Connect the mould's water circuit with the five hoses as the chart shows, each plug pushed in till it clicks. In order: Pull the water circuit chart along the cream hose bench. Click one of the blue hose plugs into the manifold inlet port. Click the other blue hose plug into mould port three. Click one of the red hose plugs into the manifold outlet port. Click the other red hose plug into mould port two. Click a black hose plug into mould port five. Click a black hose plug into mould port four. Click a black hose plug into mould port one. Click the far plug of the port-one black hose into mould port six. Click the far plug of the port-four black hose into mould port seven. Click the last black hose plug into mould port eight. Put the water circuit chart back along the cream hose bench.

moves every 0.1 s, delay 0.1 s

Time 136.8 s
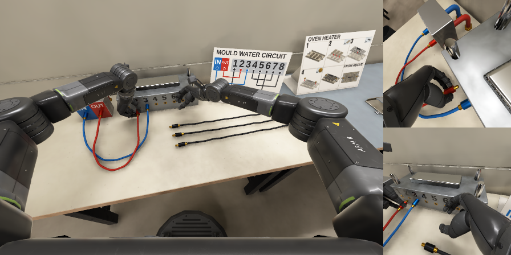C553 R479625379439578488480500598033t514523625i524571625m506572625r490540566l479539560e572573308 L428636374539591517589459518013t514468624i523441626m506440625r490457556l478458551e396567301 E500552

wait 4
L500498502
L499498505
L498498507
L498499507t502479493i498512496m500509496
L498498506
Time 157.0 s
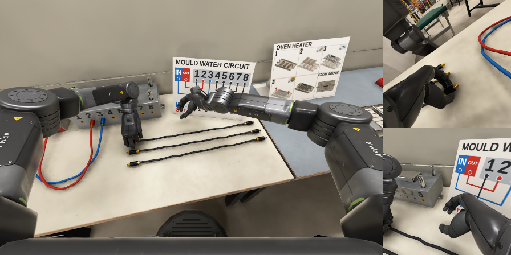C553 R482624365439578488480500598033t514523625i524571625m506572625r490540566l479539560e583573304 L427645338492599493480505598022t516470624i524434625m506433625r490460566l479461559e403564306 E500552

Li500505500m500505500
Lt499500500i500502500m500501500
L501502497t501485495i498508497m500507497r500500499l500500499
L501501498t503469487i497515494m499514493r500500497l500500497
L501497498t505461480i497519492m499518491
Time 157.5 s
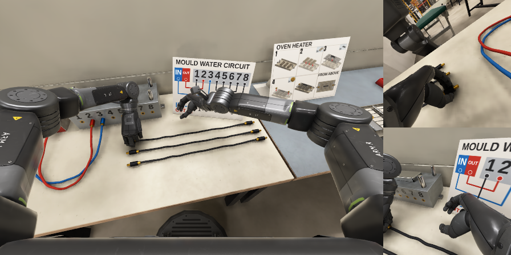C553 R482624365439578488480500598033t514523625i524571625m506572625r490540566l479539560e583573304 L427645338492599493480505598015t515469624i524439626m506438625r490460566l479461559e403564306 E500552

L500493497t505461480i497519492m499517491r500500497
L501486498i497521491m499519490r500500497l500500498
L502481499t505463481m499518491l500500498
L503477499t504465482i497519492m500517491r500500497l501499498
L503476500t503467484i495516493m501515492r500500497l501499498
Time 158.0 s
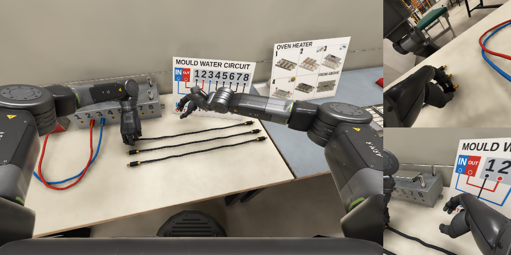C553 R482624364439578488480500598033t514523625i524571625m506572625r490540566l479539560e583573304 L427641338492599492480506598012t516467624i526440625m504439625r490460561l479460555e402561305 E500552

L502483499t503470487i494514495m499514494l500499498
Lt503472488i495513495m499513494r499499497l500500498
Lt503474489l500500498
Lt502475490i498514495m500512495l500499498
Lm499511495r500499499
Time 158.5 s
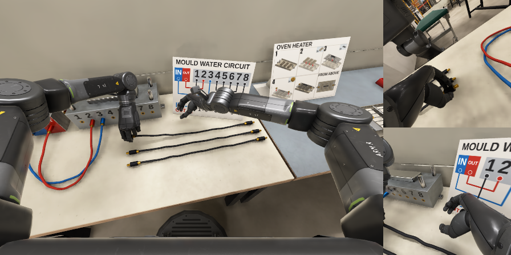C553 R482624364439578488480500598033t514523625i524571625m506572625r490540566l479539560e583573304 L428635338492599492480506598012t516466624i523439625m507439625r490459557l479459552e400558305 E500552

Lr500498499
hold
L500499500501503500500
L498498501502507499500
L496498503503512498500
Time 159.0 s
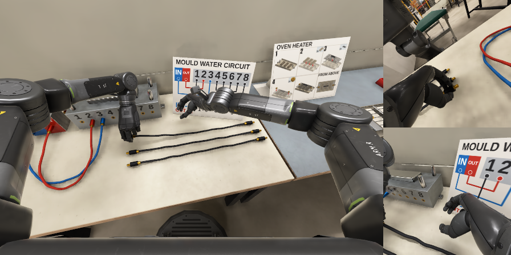C553 R482624364439578488480500598033t514523625i524571625m506572625r490540566l479539560e583573304 L427635338492599493482505598013t515467624i524439625m506439625r490457556l478458551e401558305 E500552

L494498504504515497500
L494498504505517496500
L493497504506518496500
L493497505506519496500
L492498505506519497500e496492499
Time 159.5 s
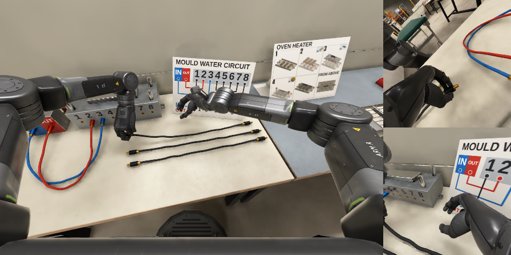C553 R482624364439578488480500598033t514523625i524571625m506572625r490540566l479539560e583573304 L424634341497600503510497599013t515467624i524439625m506439625r490457556l478458551e399556304 E500552

L493498505506519497500e495492498
L493498505506519496500e493491496
L493498505505519496500e492495495
L493498505505519496500e492495495
L493499505506519497500
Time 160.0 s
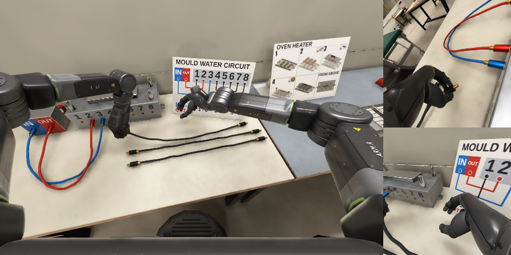C553 R482624364439578488480500598033t514523625i524571625m506572625r490540566l479539560e583573304 L421634345507599512542486590013t515467624i524439625m506439625r490457556l478458551e395551302 E500552

L492498505506519497500
L492498505506519497500
L492498505505519496500
L493498505505519496500
L493499506505519496500
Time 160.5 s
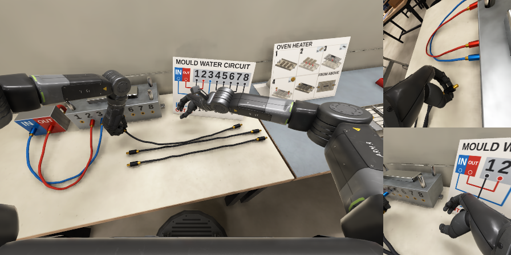C553 R482624364439578488480500598033t514523625i524571625m506572625r490540566l479539560e583573304 L418634348518597517568475569013t515467624i524439625m506439625r490457556l478458551e390549298 E500552

L493499507506519496500
L494500508506519496500
L496500509506519497500
L497501510506519497500
L497501510506518497500
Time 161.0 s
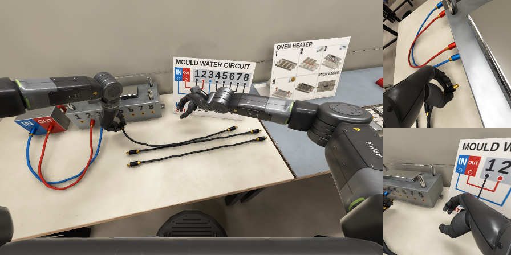C553 R482624364439578488480500598033t514523625i524571625m506572625r490540566l479539560e583573304 L415634353530593519584465540013t515467624i524439625m506439625r490457556l478458551e384549294 E500552

L497502510505516497500
L498501508504512497500
L499500505502508498500
hold
hold
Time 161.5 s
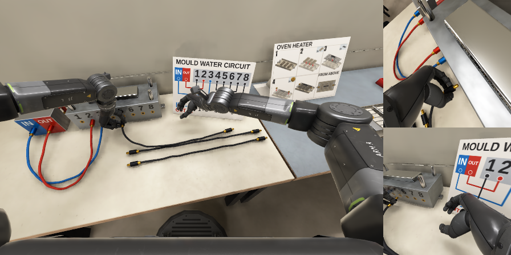C553 R482624364439578488480500598033t514523625i524571625m506572625r490540566l479539560e583573304 L414635357539591517589459519013t515467624i524439625m506439625r490457556l478458551e381550291 E500552

hold
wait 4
L501498502
L500499505
L500499507
L500499507
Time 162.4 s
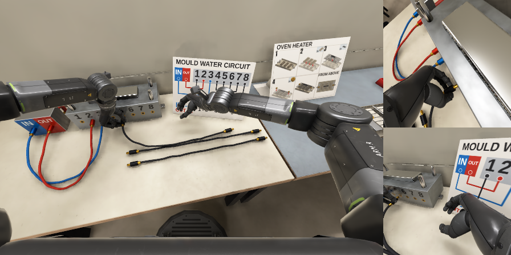C553 R482624364439578488480500598033t514523625i524571625m506572625r490540566l479539560e583573304 L414636359539591517589459519013t515467624i524439625m506439625r490457556l478458551e382550292 E500552

L500498506
L500497505
L500497504
L499496503
hold
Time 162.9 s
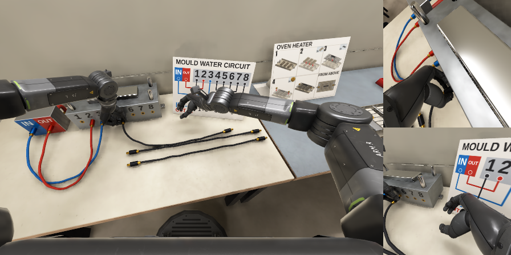C553 R482624364439578488480500598033t514523625i524571625m506572625r490540566l479539560e583573304 L414635361539591516589459519013t515467624i524439625m506439625r490457556l478458551e383550293 E500552

hold
hold
L500496502
hold
L499495503t504474490
L499496504
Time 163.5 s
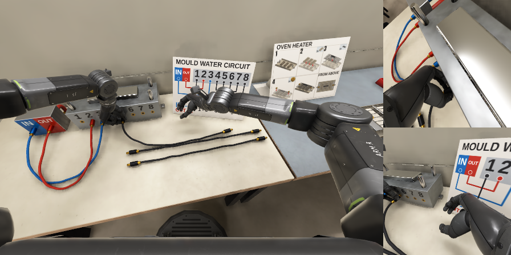C553 R482624365439578488480500598033t514523625i524571625m506572625r490540566l479539560e583573304 L413635362539591516589459519013t515467624i524439626m506439625r490457556l478458551e384550294 E500552

L499496505
L499496506
hold
L499497504
L500497502
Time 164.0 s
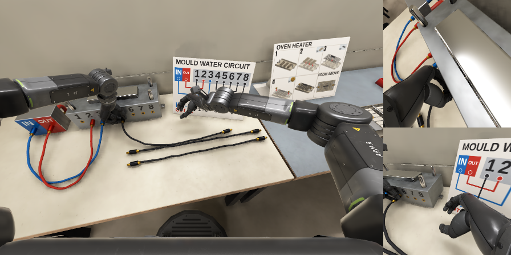C553 R482624365439578488480500598033t514523625i524571625m506572625r490540566l479539560e583573305 L413635363539591516589459519013t514467624i523439626m506439625r490457556l478458551e385551295 E500552

L500497501
hold
L500496501
hold
Lt506475490
hold
Lt503487496i499507498m500505498
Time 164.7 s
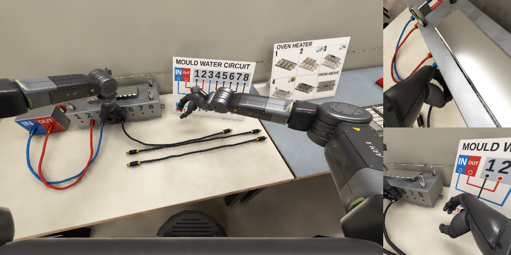C553 R482624365439578488480500598033t514523625i524571625m506572625r490540566l479539560e583573304 L413635363539591516589459519013t514467624i523439626m506439625r490457556l478458551e384550294 E500552

L500497501t499500500i499500500m500500501
Lt500501500i500499500m500499500
Lt500501500i500498500m500498500
Lt500501499m500498499
Li500499500
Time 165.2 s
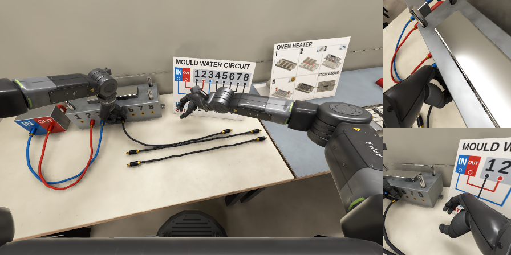C553 R482624365439578488480500598033t514523625i524571625m506572625r490540566l479539560e583573304 L413635363539591517589459519017t514469624i523437626m506437625r490457556l478458551e384550294 E500552

L501498497500499501500t500505500i500496500m500496500r500500501l500500501
L502498496499497502500t501504500r500500503l500501504e504495503
L503499493497493503500r500501504l500501503
L505499490495488505500t501501500r500502507l501502505
L506499486494484506500r500501504l500501503
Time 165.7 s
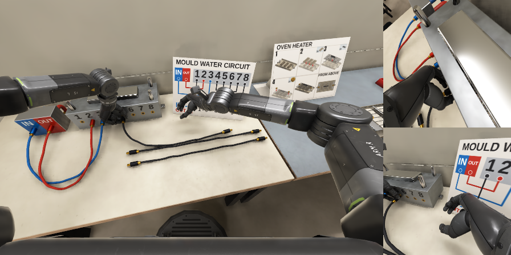C553 R482624365439578488480500598033t514523625i524571625m506572625r490540566l479539560e583573304 L413634362536592517589461523025t514473624i523433626m506433625r490458559l478459554e386549295 E500552

L506499485493483507500r500499503l500500503
L505499488494487506500r500500502l500500502
L504499492496492503500
L502499496498496501500
Lr500500502l501500501
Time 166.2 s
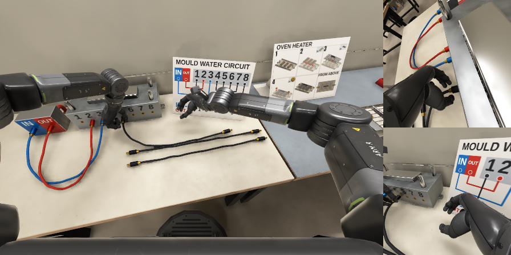C553 R482625364439578488480500598033t514523625i524571625m506572625r490540566l479539560e583573304 L415635357523596515584472547026t515474624i523433626m506433625r490459564l478460558e390549299 E500552

Lr500500502
hold
Lt500496500i500507499m500505500l500501501
hold
Li500506500m500505500
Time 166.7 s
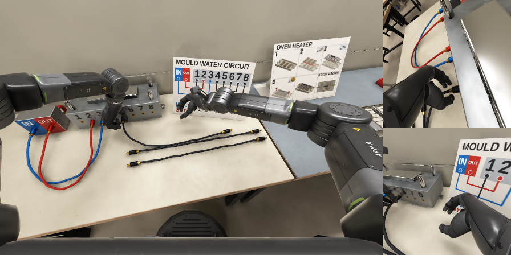C553 R482625364439578488480500598033t514523625i524571625m506572625r490540566l479539560e583573304 L415635356523596514583473548022t515472624i523436625m506435625r490459566l479461559e391549299 E500552

Lt500497500i500504500m500505500
Lt500497500i500504500m500505500
Li500505500m500505500
Lt500497500i500505500m500505500
Lt500496501i500505500m500505500
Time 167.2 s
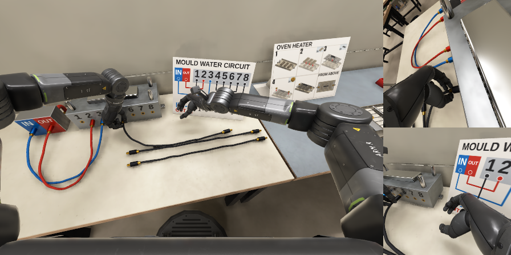C553 R482625364439578488480500598033t514523625i524571625m506572625r490540566l479539560e583573304 L415635356523596514583473548010t515468624i524443626m506442626r490459566l479461560e391549299 E500552

Lt500501500i500501499m500506499
Lm500507499
L501499500m500507499
L500498502t501489498i499504499m500505497r500500499
L500498504t502479494i498509497m499509494r500500497l500499498
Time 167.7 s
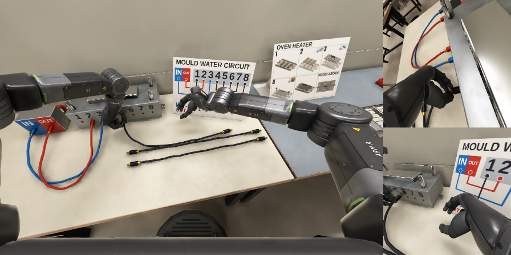C553 R482625365439578488480500598033t514523625i524571625m506572625r490540566l479539560e583573304 L414635356523596514583473548009t515469624i524445625m507446627r490459566l479461560e391549299 E500552

L500497507t502485497i499505499m499506496l501500497
L498497508t501491498i500503499m499506497r500500497
L497497509t502490498i499505499l500500498
L497498509t502489496i499506498m500509496l500499499
L498500507t502487496i499507498
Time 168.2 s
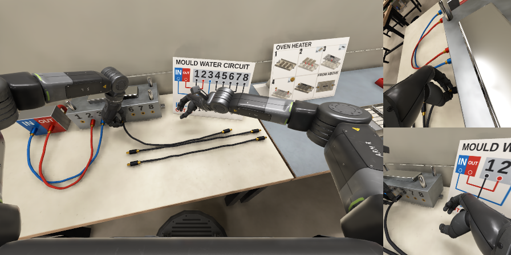C553 R482624365439578488480499598033t514523625i524571625m506572625r490540566l479539560e583573305 L414634359523596514583473548006t514465625i523446626m506443627r490459563l479461557e391550301 E500552

L498501506t503486495i499508497m500510495r500500499
L499502506
L500502506t503484495i499508497m499511495l500500499
L501502506t503483494i498509497
L502501507t503482494m499512495r500499499
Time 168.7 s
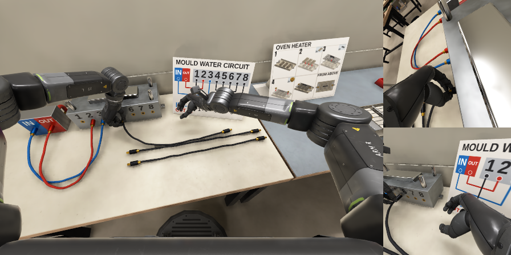C553 R482624365439578488480499598033t514523625i524571625m506572625r490540566l479539560e583573306 L413635359523596513583473548005t513465624i524446625m506444626r490459562l479460556e392550301 E500552

L502500507t504481493i498510496m499513494
L502499506t504480493
L501498506t504479492i498511495m499514493r500500499l500500499
L501499506t504478492
L500500505t504477491i497512495m499515493
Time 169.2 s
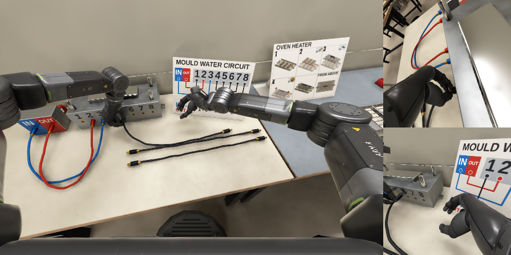C553 R482624365439578488480499598033t514523625i524571625m506572625r490540566l479539560e583574305 L414635359523596513583474549005t513464624i524446625m507444627r490459561l478460555e392550301 E500552

L501500502t504476490m498515492l500499499
L502499499t504475490i497513495r499499499
L502499497
Lt504480493i499510496m500513494
Lt504482494i499508497m500511495l501500501
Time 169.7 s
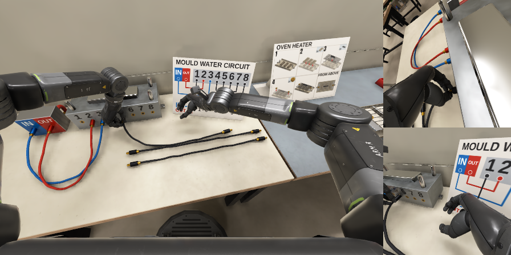C553 R482625365439578488480500598033t514523625i524571625m506572625r490540566l479539560e583573304 L414635357523596514583473548004t513464624i522447625m505444627r490458559l478459554e391550299 E500552

Lt503490497i500502499m500505497r500501503l500500502
Lt502500499i500494500m500497498r500501504l501502503
L502500498t502503500i501492500m500495498r500500504l501502504
Lt502504500i501492500m500495498r500500502
Lr500500502l500500502
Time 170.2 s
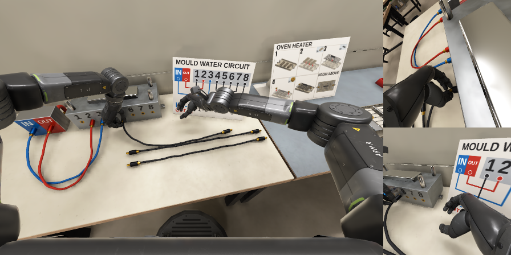C553 R482625364439578488480500598033t514523625i524571625m506572625r490540566l479539560e583573304 L414635357523596514583473548011t515466624i524441625m506440625r490459563l479461558e391550299 E500552

Lt500505500i500495500m500495500
Lt500506500i500494500m500494501l500500501
Lr500501501
Lt500503500
hold
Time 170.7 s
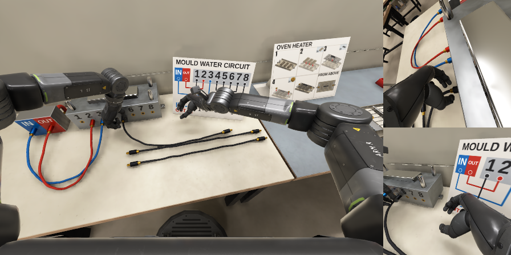C553 R482625364439578488480500598033t514523625i524571625m506572625r490540566l479539560e583573304 L414635357523596514583473548027t515474624i524432625m506432625r490460566l479461559e391550299 E500552

hold
L501497499
L500493500
L500486500
L500478501
L501479501
L501487500
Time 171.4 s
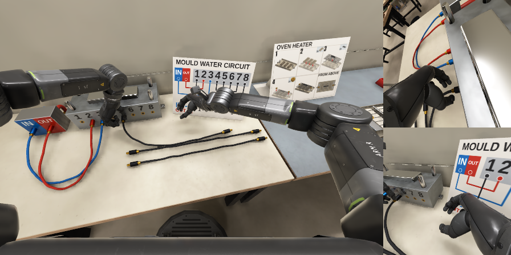C553 R482625364439578488480500598033t514523625i524571625m506572625r490540566l479539560e583573304 L414630357523596514583473548027t515474624i524432625m506432626r490460566l479461559e390547298 E500552

L501496499
hold
hold
hold
hold
L501494496t500501500i500499500m500499500
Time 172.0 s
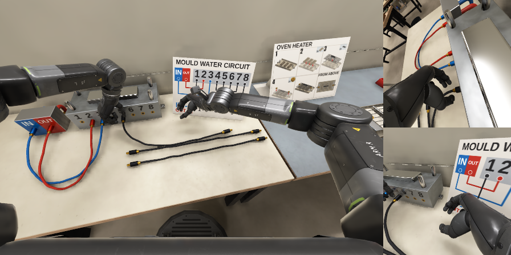C553 R482625364439578488480500598033t514523625i524571625m506572625r490540566l479539560e583573304 L414627358523596514583473548027t515474624i524432625m506432626r490460566l479461559e390546298 E500552

L502490493500499501500t500502500i500498500m500498500
L505487489500496501500
L508488486498492501500
L510492484497487502500
L512497484496484503500
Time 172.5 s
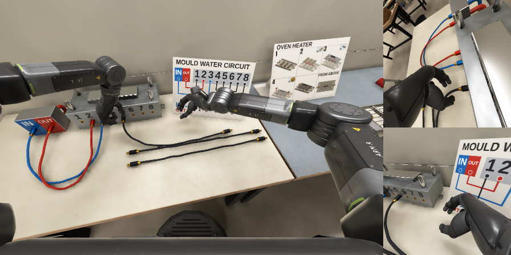C553 R482625364439578488480500598033t514523625i524571625m506572625r490540566l479539560e583573304 L416623354521597515580475555031t515476624i524430625m506430626r490460566l479461559e389544297 E500552

L513501485496483504500
L513501485496482503500
L512501484496482503500
L512502484495482503500e509502506
L513502484495482503500
